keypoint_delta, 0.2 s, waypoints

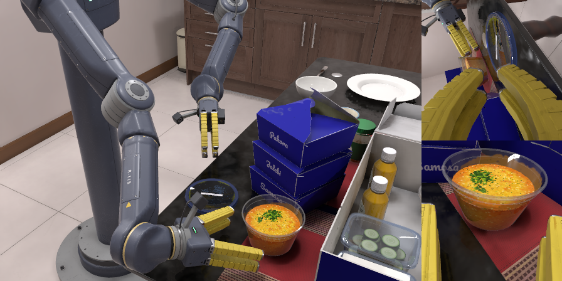R 73 622 626, 89 28 37, 39 0 -92, 110. L -3 596 926, 4 36 -93, -2 93 36, 15. Camera 660, 0 52 86, 100 0 0

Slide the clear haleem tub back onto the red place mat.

R475482488499500502501500502 L500471508500496498500504502
